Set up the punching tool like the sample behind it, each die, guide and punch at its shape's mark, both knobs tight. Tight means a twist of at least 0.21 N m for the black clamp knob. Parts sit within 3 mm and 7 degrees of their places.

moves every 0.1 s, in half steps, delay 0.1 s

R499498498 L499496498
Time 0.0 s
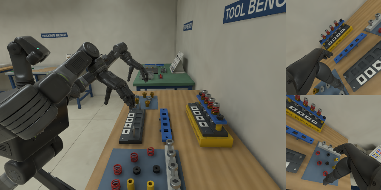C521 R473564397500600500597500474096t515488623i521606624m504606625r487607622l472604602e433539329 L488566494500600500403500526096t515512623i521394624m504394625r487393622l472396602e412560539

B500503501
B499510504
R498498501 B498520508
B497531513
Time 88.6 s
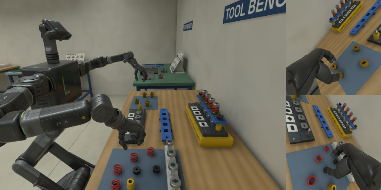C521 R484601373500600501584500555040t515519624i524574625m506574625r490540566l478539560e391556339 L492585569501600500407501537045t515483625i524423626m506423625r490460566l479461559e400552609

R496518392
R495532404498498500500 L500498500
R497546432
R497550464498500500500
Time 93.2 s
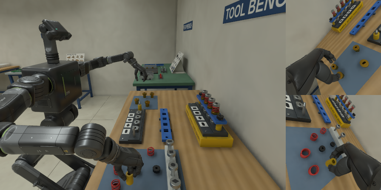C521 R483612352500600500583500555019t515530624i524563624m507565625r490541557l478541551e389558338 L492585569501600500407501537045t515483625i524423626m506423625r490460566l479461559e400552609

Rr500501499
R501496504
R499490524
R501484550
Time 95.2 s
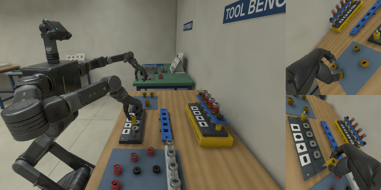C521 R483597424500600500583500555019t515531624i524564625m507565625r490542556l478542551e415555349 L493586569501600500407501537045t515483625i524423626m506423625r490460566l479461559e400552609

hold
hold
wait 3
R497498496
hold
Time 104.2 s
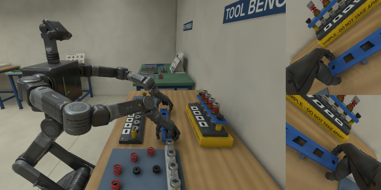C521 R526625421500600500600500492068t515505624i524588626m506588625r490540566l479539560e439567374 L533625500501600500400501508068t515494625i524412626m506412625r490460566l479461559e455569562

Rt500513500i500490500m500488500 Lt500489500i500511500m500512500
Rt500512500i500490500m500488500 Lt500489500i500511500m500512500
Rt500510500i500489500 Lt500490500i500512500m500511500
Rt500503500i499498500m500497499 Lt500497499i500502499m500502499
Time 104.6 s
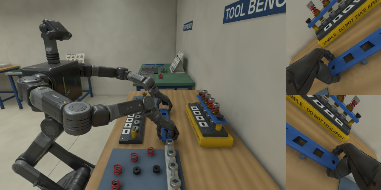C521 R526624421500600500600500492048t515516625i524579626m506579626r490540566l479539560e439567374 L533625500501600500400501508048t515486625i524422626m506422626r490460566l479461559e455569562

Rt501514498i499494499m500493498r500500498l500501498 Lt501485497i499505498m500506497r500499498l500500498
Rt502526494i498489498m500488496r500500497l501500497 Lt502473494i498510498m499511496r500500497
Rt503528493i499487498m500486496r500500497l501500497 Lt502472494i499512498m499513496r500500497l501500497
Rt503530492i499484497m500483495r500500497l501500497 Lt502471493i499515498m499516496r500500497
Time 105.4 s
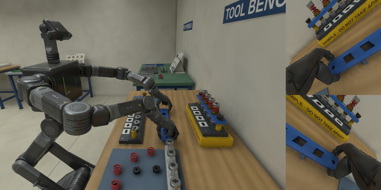C521 R526624421500600500600500492046t515517624i524578626m507578626r491540559l479539554e439567374 L533625500500600500400500508046t515485624i524423625m507423625r490460560l479460554e455569562

R498466500r499501498l500501498 L496466501r500499498l500499498
R498458500 L496458499
R496458501 L496460501
R498470502r500501499l500501499 L498470500r499499498l500499499
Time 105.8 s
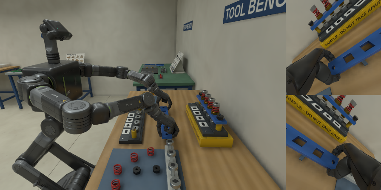C521 R526618421500600500600500492046t515517625i524578626m507578626r490541557l479540552e439565373 L532618500501600500400501508046t515485624i524423626m507423625r491459558l479459552e455566562

hold
hold
Rr500501499l500501499 Lr500498499
hold
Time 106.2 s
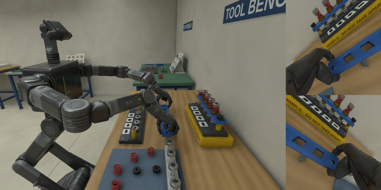C521 R526617421500600500600500492046t515517624i524578626m507578626r490542556l478542551e439564373 L532617500501600500400501508046t515485624i524423626m507423625r490457556l478458551e455566563

hold
hold
L496496499
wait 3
R494472501e502482498 L494472499
R484448500 L484448500
R458430502500500498500 L458430504
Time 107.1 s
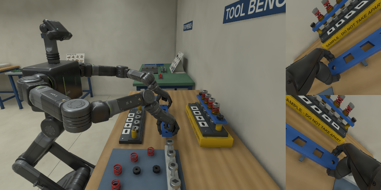C521 R525615421500600500600500492046t515517624i524578626m507578626r490542556l478542551e439561372 L532615500501600500400501507046t515485624i524423626m507423625r490457556l478458551e455564564

R426436506 L426434506e483470541
R404444509 L404444509e476474550
R396454508 L398454510e474482548
R392470508 L394470510e472490546
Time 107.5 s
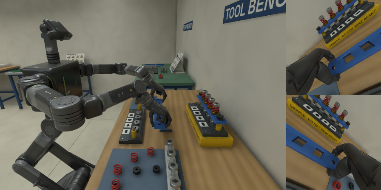C521 R511603422501600500600499492046t515517624i524578626m507578625r490542556l478542551e432557363 L518603501501600500400501508046t515485624i524423626m507423625r490457556l478458551e450559573

R392478508 L394476508e472490544
R396488508 L398488508e475494536
R406496509 L408498508e478500529
R430506505 L432508505e483504522
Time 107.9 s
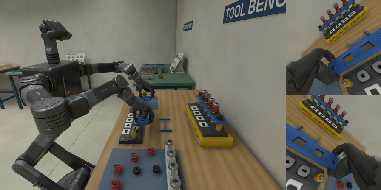C521 R491600424502600500600499492046t515517624i524578626m507578625r490542556l478542551e425556356 L498600503502600500400502508046t515485624i524423626m507423625r490457556l478458551e445558581

R456516504 L458514504
R482512500 L482510500
hold
R498496500
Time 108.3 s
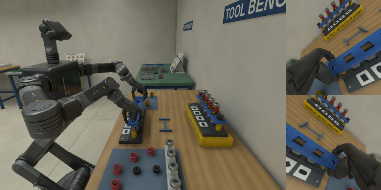C521 R483602424501600500600499492046t515517624i524578626m507578625r490542556l478542551e423557355 L490602504501600500400501508046t515485624i524423626m507423625r490457556l478458551e443559583

hold
hold
hold
R498500500500500498500 L498502500500502498500
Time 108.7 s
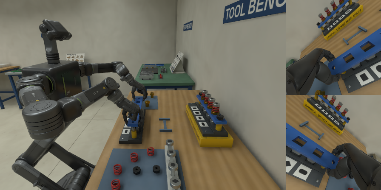C521 R483602424501600500600499492046t515517624i524578626m507578625r490542556l478542551e423557355 L490602503501600500400501508046t515485624i524423626m507423625r490457556l478458551e443559582

R500506500 L498508500
R500512500 L498512498500500498500
R500512500500500498500 L498510498
R498512500 L498510498
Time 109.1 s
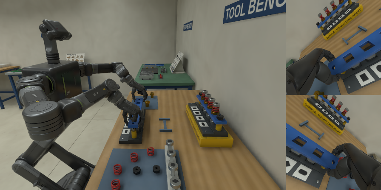C521 R484605424502600500600498492046t515517624i524578626m507578625r490542556l478542551e423558355 L490605503502600500400502508046t515485624i524423626m507423625r490457556l478458551e443561583

R498510500 L496510501
hold
L498500500
hold
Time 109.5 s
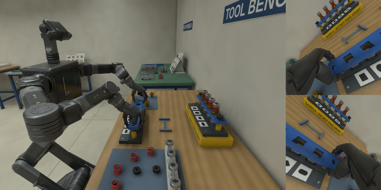C521 R484607424502600500600498492046t515517624i524578626m507578625r490542556l478542551e423559355 L490607503502600500400502508046t515485624i524423626m507423625r490457556l478458551e443562583

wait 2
R498506500 L496504501
R498516500 L496514501
R496520501 L496520501
R498518500t503523495i499489498m499488497r500501500 L498518500t502478496i499511498m499512497
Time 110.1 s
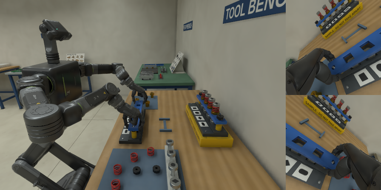C521 R484610424502600500600498492046t515516624i524577626m507578625r490542556l478542551e423561355 L490610503502600500400502508046t515485624i524423626m507423625r490457556l478458551e443563583

Rt501508499i500496499m499496499 Lt501492499i500504499m500504499
Rt500499500i500501500m500501500r500499500 Lt500501500i500499500m500499500
Ri500502500m501502500r500499500 Lt500501500i500499500
Rt500499500i500502500m501502500 Lt500502500i500499500m500499500
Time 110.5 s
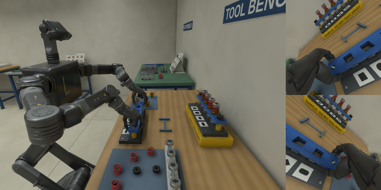C521 R484611424502600500600498492050t515514625i524579626m507580626r490542556l478542551e423561355 L490611503502600500400502508050t515487624i524421626m506422626r490457556l478458551e442564583

Rt500499500i500502500m500502500 Lt500502500i500498500m500498500
Rt500494500i500505500m500505500r500500501l500499501 Lt500505500i500495500m500495500r500501501l500501501
Rt500490500i500508500m499508500r500499504 Lt500508500i500491500m500491500r500501502l500500503
Rt500493500i499506500m499505500l501498505 Lt500506500i500493500m500493500r500502506l500501504
Rt500497500i499502500r500499507l501499503 Lt500502500i500497500r500501504
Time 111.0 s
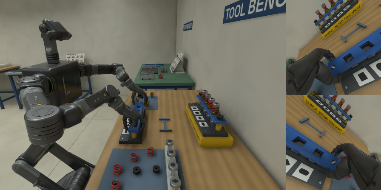C521 R484611424502600500600498492065t515507625i524586626m507587626r490541558l478541552e423562355 L490611503502600500400502508064t515493624i524414626m506414626r490458558l478459553e443564583

Rl501499505 Lr500501506l501502504
Rt500501500r500500504l500499504 Lr500501505
Rr500500502l500499504 Lr500501503l501501503
Rr500500502l500500502 Lr500500502
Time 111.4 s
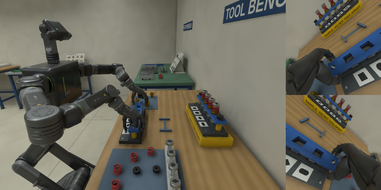C521 R484611424502600500600498492066t515506625i523587626m506587626r490540565l479539558e423562355 L490611503502600500400502508066t515494624i524413626m506412626r490460565l479461558e443564583

R498498500
Ll500500501
hold
hold
L500498500
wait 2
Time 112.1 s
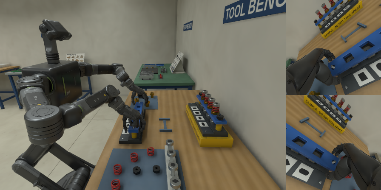C521 R484611424502600500600498492066t515506625i523587626m506587626r490540566l479539559e423562355 L490611503502600500400502508066t515494624i524413626m506412626r490460566l479461560e443564583

hold
R498474500 L497474510
R499450494500498500500t500502500i500498500m500497500e497470494 L499450524
R502442467500488500500t500507500i500492500m500492500 L502438558500504500500
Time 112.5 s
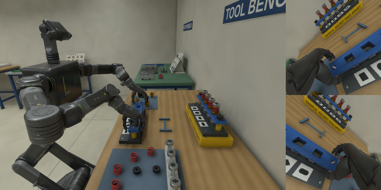C521 R484607424502600500600498492065t515507625i523587626m506586626r490540566l479539559e423559354 L491607505502600500400502508066t515494624i524413626m506412626r490460566l479461560e441562584

R503454435500478500500t500502500i500498500m500497500 L502446591500510500500
R504484409500466500500t501508500i500497500m500497499r500500499l500500499 L501456613500514500500e410468581
R506510396500456500500t500501500i500498500m500497500r499500500l501500500 L502460619500516500500e403470574
R508530392500450502500t500504500i500495500m500495500 L504464619500518502500
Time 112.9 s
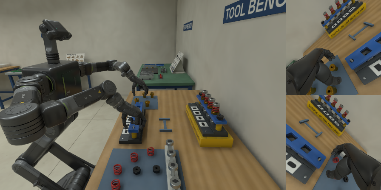C521 R485603408501600500599499514053t515513625i523581626m506581625r490540566l479539559e408556345 L491598525502600500401502516066t515494624i524413626m506412626r490460566l479461560e426556598

R510534394500448502500t500504500i500495500m500496500l500500501 L504464619500520502500
R510536394500446500500 L504466619500520502500
R510532398500448498500t500509499i500495499m500495499r500500499l500500499 L504466617500518500500
R509532398500454498500t500501500i500499500m500499500r501500500l501500500 L504466617502516500500
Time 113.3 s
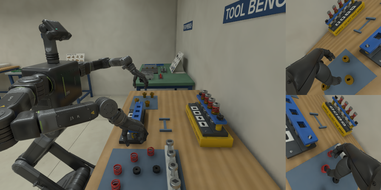C521 R487610387500600501588499547042t515518624i523576625m506576625r490540566l478539560e397557340 L492591549501600499404501529066t515494624i524413626m506412626r490460566l479461560e409553607

R508532408500462500500 L503468611502514500500
R506528427498474500500 L504474590500512502500
R504524453498486500500m500501500 L503482564
R501514478500494500500 L500490532500504500500
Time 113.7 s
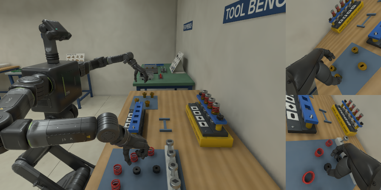C521 R488616372500600500578499563043t515518625i523576626m506576625r491540566l479539560e396559340 L493586567500600499407500536066t515494624i524413626m506412626r490460566l479461560e401552609

R499504492500498500500
L498498500
hold
R500500500
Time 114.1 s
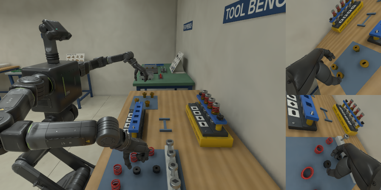C521 R488617371500600500577499564044t515517625i523576626m506576625r491540566l479539560e396560341 L493586569501600500407501537066t515494624i524413626m506412626r490460566l479461560e400552609

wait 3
L500500498
hold
hold
L500498500
hold
R498504498
R498512498
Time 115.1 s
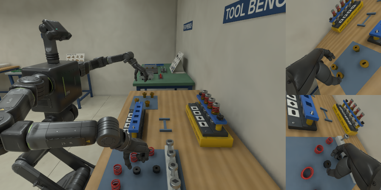C521 R488617371500600500577500564044t515517625i523576626m506576625r491540566l479539560e397560341 L493586568501600500407501537066t515494624i524413626m506412626r490460566l479461560e401552609

R498522498
R498530498e504502501
R500532498
R500528498
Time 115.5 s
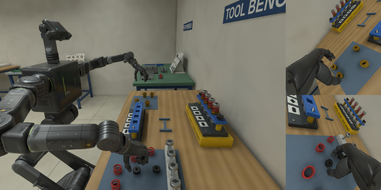C521 R488622370500600500577500564044t515517625i523576626m506576625r491540566l479539560e397560341 L493586568501600500407501537066t515494624i524413626m506412626r490460566l479461560e401552609

R498522500
R498514500
hold
hold
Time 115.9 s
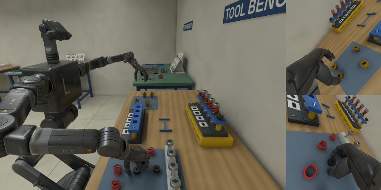C521 R488626371500600500577500564044t515517625i523576626m506576625r491540566l479539560e397562341 L493586568501600500407501537066t515494624i524413626m506412626r490460566l479461560e401552609

hold
Rt500506500i500494500m500495500
Rt500512500i500488500m500489500
Rt500512500i500488500m500488500
Rt500503499i500498499m500499499
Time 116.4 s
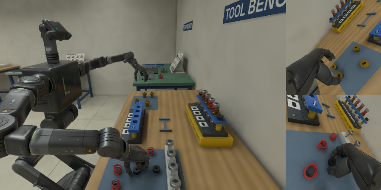C521 R488626371500600500577500564028t515525625i524568626m506569625r491540566l479539560e397562341 L493586568501600500407501537066t515494624i524413626m506412626r490460566l479461560e401552609

Rt501508498i499497499m500498499r499500498l500500499
Rt501515496i499494498m500495498r500500497l500500497
Rt501517496i499491498m500493498r500500497
Rm500493497r500500497l501500497
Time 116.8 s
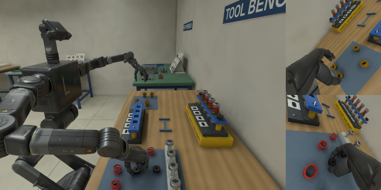C521 R488626370500600500577500564025t515528624i524567625m506568625r490540564l479539558e397562341 L493586568501600500407501537066t515494624i524413626m506412626r490460566l479461560e401552609

Rt502516495i499490497m500491497r500500497
Rr500500497l501500498
Rr500500497l500500498
R500496500
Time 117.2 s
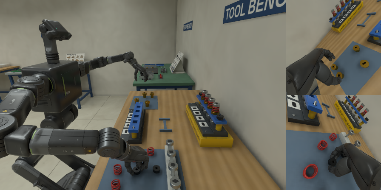C521 R488626370500600500577500564024t515528624i524566625m507567625r490540560l479539555e397562341 L493586568501600500407501537066t515494624i524413626m506412626r490460566l479461560e401552609

R500486500t502517495r500501497l500500498
R500468500
R498456500
R498452500r499501499l500501499
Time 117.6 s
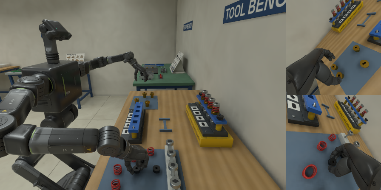C521 R488622370500600500577499564024t515528624i524566625m507567625r491541557l479539552e397560341 L493586568501600500407501537066t515494624i524413626m506412626r490460566l479461560e401552609

R498462500
R498480500
Rr500501499l500501499
hold
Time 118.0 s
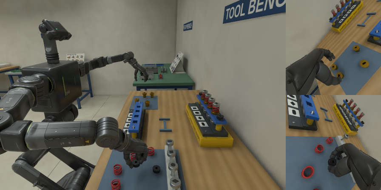C521 R488617371500600500577500564024t515528624i524566625m507567625r490542556l478541551e396559340 L493586568501600500407501537066t515494624i524413626m506412626r490460566l479461560e401552609

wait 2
R500472500500498500500
R499442504500496500500
R499416522500494500500
R498416545500492500500
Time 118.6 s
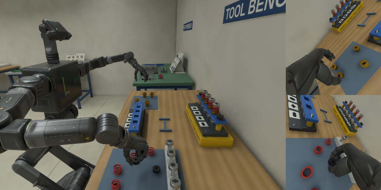C521 R488610371500600500576499565024t515528624i524566625m507567625r490542556l478541551e396557340 L493586568501600500407501537066t515494624i524413626m506412626r490460566l479461560e401552609

R500436577500490500500e519482506
R501464599500490500500e532484510
R501486615500488500500
R502494617500488500500
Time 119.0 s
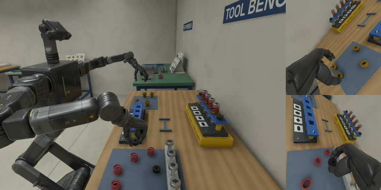C521 R488599387500600500572499570024t515528624i524566625m507567625r490542556l478541551e402554342 L493586568501600500407501537066t515494624i524413626m506412626r490460566l479461560e401552609

R500498619500486500500
R500500617502486500500t503517495r500501500l500501500
R500500617502486500500
R502500617502486500500e564498538
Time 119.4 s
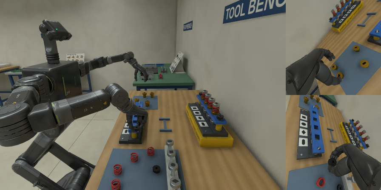C521 R488599410500600500565499576024t515528624i524566625m507567625r490543556l478542551e413555347 L493586568501600500407501537066t515494624i524413626m506412626r490460566l479461560e401552609

R502498617500486498500e564494542
R500498617500484498500e567496550
R499500615502484498500e563500552
R499502615502486500500
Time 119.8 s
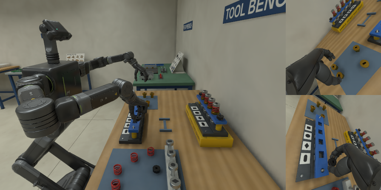C521 R489599434501600500557499583024t516527624i524566625m507567625r490543556l478542551e426555357 L493586569501600500407501537066t515494624i524413626m506412626r490460566l479461560e401552609

R499500613502486500500
R497498613500486500500
R499498613500486498500
R499498613502486498500e555496581
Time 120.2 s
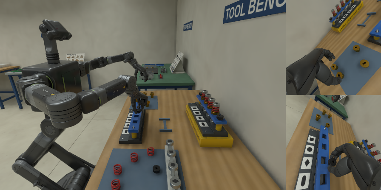C521 R489599457500600501548499588024t516528624i524566625m507567625r490543556l478542551e439555371 L493586569501600500407501537066t515494624i524413626m506412626r490460566l479461560e401552609

R499498613502488498500e552494588 L498496498
R497498613502488500500e546494591
R497498613500490500500
R499498611502490498500
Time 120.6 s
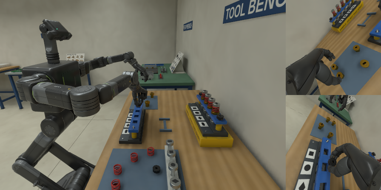C521 R489599480500600501540499592024t516528624i524566625m507567625r490543556l478542551e448554389 L493586569501600500407501537066t515494624i524413626m506412626r490460566l479461560e401552609

R498498605502492498500
R498502591502494498500
R497506567500496500500
R497510541
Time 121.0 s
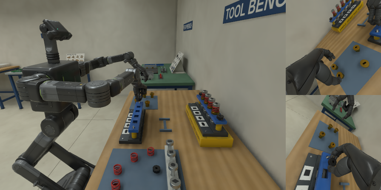C521 R489600500501600501535499594024t516528624i524566625m507567625r490543556l478542551e453555406 L493586569501600500407501537066t515494624i524413626m506412626r490460566l479461560e401552609

R498506516
R499502504502500498500
hold
hold
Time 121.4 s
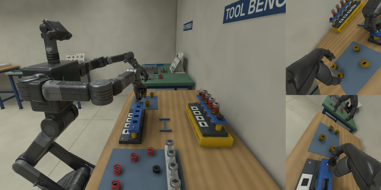C521 R489601504501600501535498594024t516528624i524566625m507567625r490543556l478542551e453556408 L493586569501600500407501537066t515494624i524413626m506412626r490460566l479461560e401552609

hold
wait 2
R497496496
hold
hold
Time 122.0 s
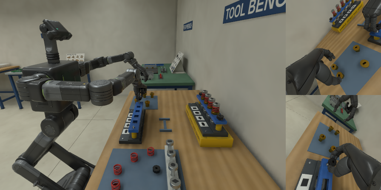C521 R489601504501600501535498594024t516528624i524566625m507567625r490543556l478542551e453556408 L493586569501600500407501537066t515494624i524413626m506412626r490460566l479461560e401552609

hold
R498502498
R499506496500500498500
R499508496
R497506496e500496500
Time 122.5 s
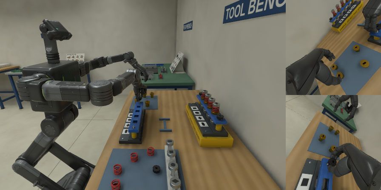C521 R490602504502600501535498594024t516528624i524566625m507567625r490543556l478542551e453557408 L493586569501600500407501537066t515494624i524413626m506412626r490460566l479461560e401552609

R498506498
R498506498
R498506498
R498506498
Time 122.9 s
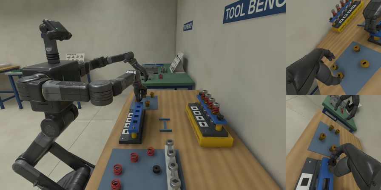C521 R490604504502600501535498594024t516527624i524566625m507567625r490543556l478542551e453557408 L493586569501600500407501537066t515494624i524413626m506412626r490460566l479461560e401552609

R498504498
R498502498
R498500498t501517495i499492498
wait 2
R498500498500516500500
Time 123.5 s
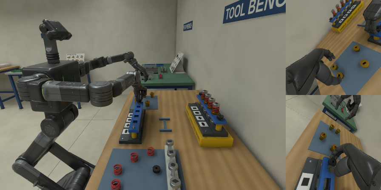C521 R489605504502600501535498594024t516527624i524565625m507567625r490543556l478542551e453557408 L493586569501600500407501537066t515494624i524413626m506412626r490460566l479461560e401552609

R498500498500536500500
R498500498500556500500
R498500498500570500500
R498500498500578500500
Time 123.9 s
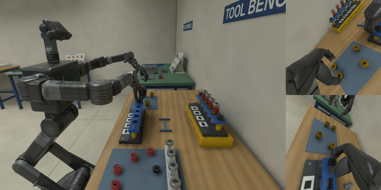C521 R489605504502600501558498581023t515528624i524565625m507567625r490543556l478542551e453554408 L493586569501600500407501537066t515494624i524413626m506412626r490460566l479461560e401552609

R500500498500582500500e503482540
R500498498500580500500
R500498498498582500500e502504562
R500500498498582500500e499522569
